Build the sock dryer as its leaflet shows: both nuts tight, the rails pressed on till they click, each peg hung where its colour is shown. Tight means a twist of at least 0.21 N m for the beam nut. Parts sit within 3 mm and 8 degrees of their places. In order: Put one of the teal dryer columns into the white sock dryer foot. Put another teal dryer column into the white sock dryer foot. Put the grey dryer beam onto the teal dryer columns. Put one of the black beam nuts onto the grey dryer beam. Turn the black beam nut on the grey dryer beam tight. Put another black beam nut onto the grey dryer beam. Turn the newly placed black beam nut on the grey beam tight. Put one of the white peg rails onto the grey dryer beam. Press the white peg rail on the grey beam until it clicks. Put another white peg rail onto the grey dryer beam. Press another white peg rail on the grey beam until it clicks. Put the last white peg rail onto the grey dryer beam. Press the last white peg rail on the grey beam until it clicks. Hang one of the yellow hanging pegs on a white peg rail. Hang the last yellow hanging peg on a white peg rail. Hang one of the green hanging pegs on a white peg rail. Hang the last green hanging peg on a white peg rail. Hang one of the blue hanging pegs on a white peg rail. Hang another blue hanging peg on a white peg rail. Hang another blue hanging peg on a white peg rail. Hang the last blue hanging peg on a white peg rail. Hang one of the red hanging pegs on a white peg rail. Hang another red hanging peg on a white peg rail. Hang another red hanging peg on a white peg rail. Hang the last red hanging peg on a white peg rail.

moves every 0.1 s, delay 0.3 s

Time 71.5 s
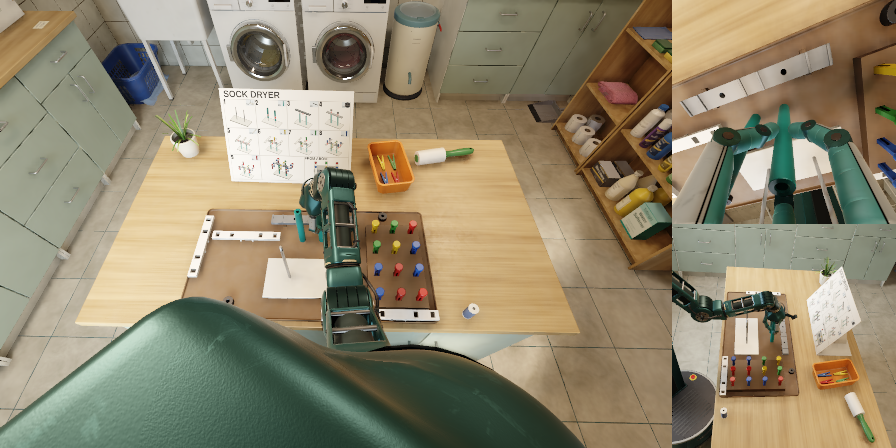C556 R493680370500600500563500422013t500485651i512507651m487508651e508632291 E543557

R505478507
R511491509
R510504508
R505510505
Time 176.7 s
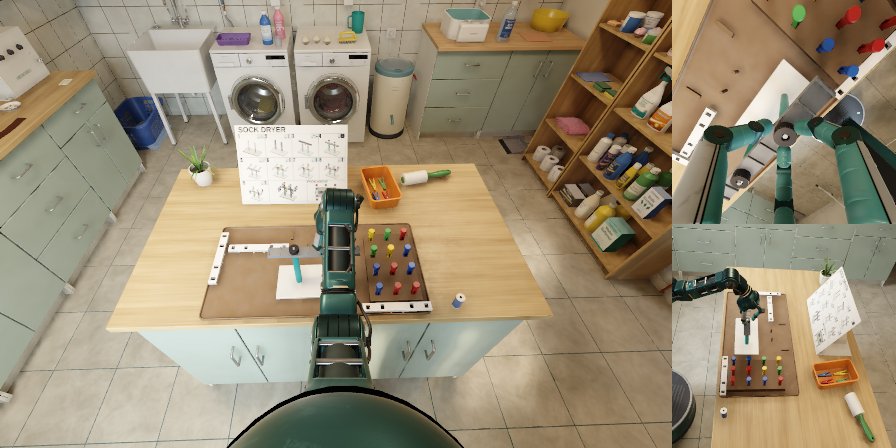C549 R502669378500600500518500402034t500475652i522513652m478513652e504630298 E505549

R501500500500445500500
R501499501500441501500
R500499501500441501500
R500499500500441501500i499500500m501499500
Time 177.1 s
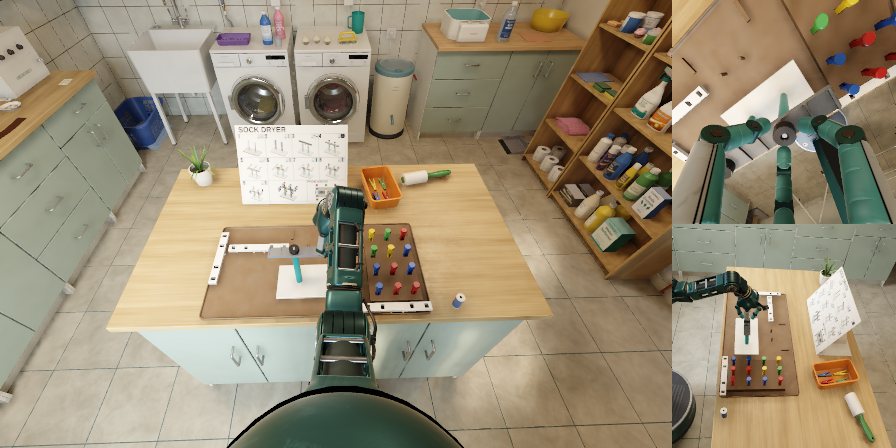C549 R502669378501600500553499415037t500473652i524514652m477513652e507629299 E505549

R500499500500443500500t500506500i494497500m506497500
R500499501500446500500t500511500i490494500m509495500
R500499500499456501500t500503499i496497498m505497498
R500499499499475501500t500507497i490494495m510494495
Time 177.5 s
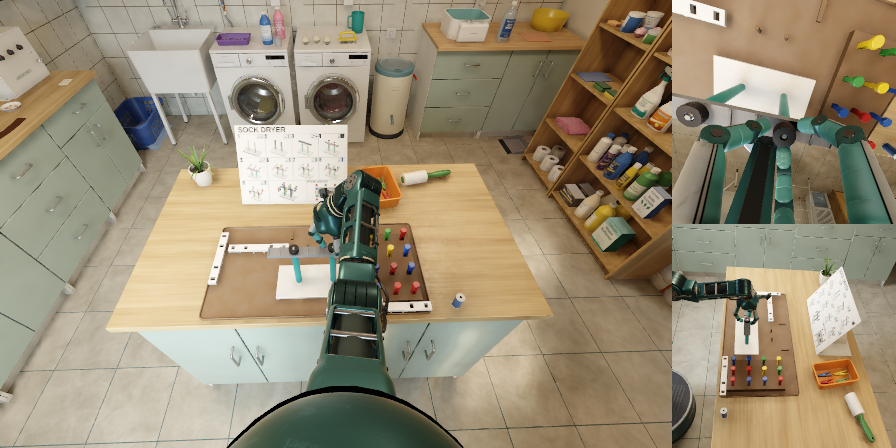C549 R502669378501600501600499493034t500475652i522513652m479512653e512616311 E505549

R500500500500499500500t500509495i488493493m515491492
R500500501500524499500t500507497i491495496m511494495
R500499500500542500500
R500499500501552500500t500507497i490494496m513493494
